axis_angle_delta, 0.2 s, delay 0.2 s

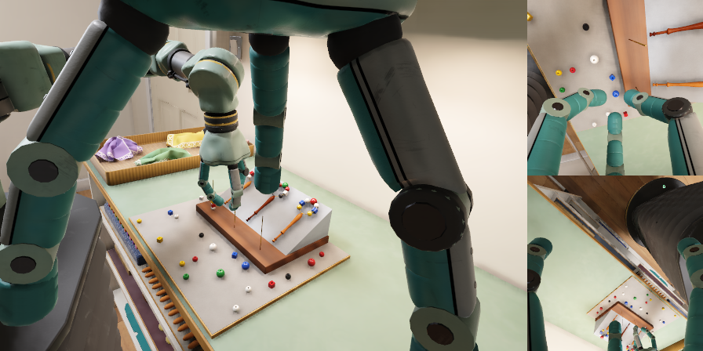R 330 -171 360, 0 0 -100, -57 82 0, 142, tips 0 -82 147, 71 41 147, -71 41 147. L 413 260 146, 11 1 -99, 77 63 9, 23, tips 0 20 147, 17 -10 147, -17 -10 147. Base. Camera 299 -282 448, 29 87 -41, 95 -29 7

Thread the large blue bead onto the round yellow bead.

right position: 0.0 0.0 0.0; rotation: 0.95 0.31 0.03 0.1
left position: 0.5 -4.8 -1.2; rotation: -0.07 -0.10 0.99 20.2; gripper: 2.4; index: 0.0 0.0 0.0; middle: 0.0 0.0 0.0
base: 0.0 0.0 0.0
